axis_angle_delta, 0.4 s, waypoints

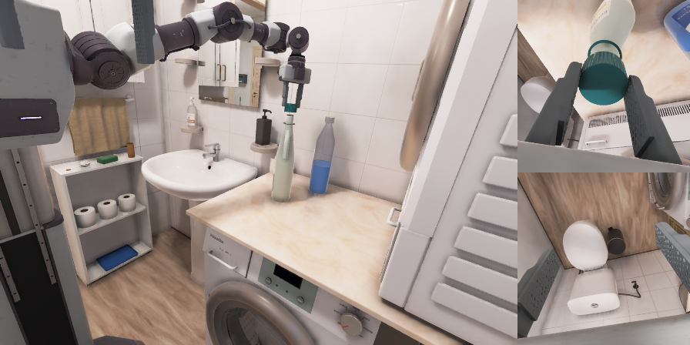R 442 51 1357, 0 0 -100, 0 100 0, 104. L 305 750 1258, 5 -12 -99, 58 81 -7, 44. Camera 735 -65 1332, -52 77 -35, 81 58 7

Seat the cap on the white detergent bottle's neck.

right position: 0.2 -0.2 -0.1; rotation: 0.99 0.03 -0.17 0.1
left position: 0.1 0.1 -0.7; rotation: -0.92 -0.38 0.03 1.2; gripper: 3.0
